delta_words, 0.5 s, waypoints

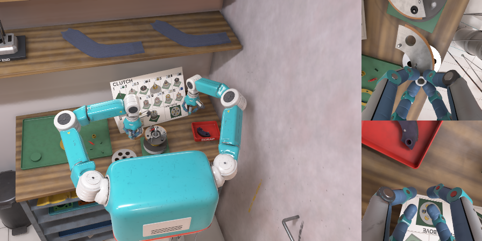R 175 1428 1313, -1 100 0, -99 -1 14, 24, tips 0 -19 123, 19 0 123, 0 19 123, -19 0 123. L -120 1340 1052, 0 100 -1, 98 0 -20, 10, tips 0 12 123, 13 0 123, 0 -12 123, -11 0 122. Base. Camera 1555, 6 75 65, 100 -9 0

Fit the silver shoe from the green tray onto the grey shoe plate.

R right 0 open 1t500500500i499500500m500500500r500500500 L right 83 up 2 away 10 cw 32 tipright 1 close 10t501488493i482501489m503517490r513500493 B500500500
